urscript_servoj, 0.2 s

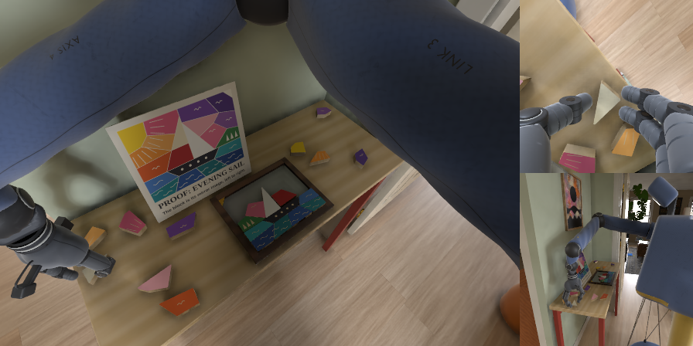R joints 103 -18 -107 96 -68 9 136, 499 366 36, 0 0 -100, 37 93 0, 37, tips 0 -30 176, 15 29 178, -15 29 178. Torso joints 681. Base. Camera 249 84 629, 57 -21 -80, -26 -96 7
servoj([1.7897, -0.3161, -1.8749, 1.6806, -1.1797, 0.1582, 2.3714])
rq_move(194)
set_thumb([0.000, -0.030, 0.176])
set_index([0.015, 0.029, 0.178])
set_middle([-0.015, 0.029, 0.178])
set_torso([0.681])
set_base([0.000, 0.000, 0.0000])

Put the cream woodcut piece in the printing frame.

servoj([1.7788, -0.3167, -1.8835, 1.6786, -1.1748, 0.1477, 2.3690])
rq_move(193)
set_thumb([0.000, -0.031, 0.176])
set_base([0.000, 0.000, -0.0004])
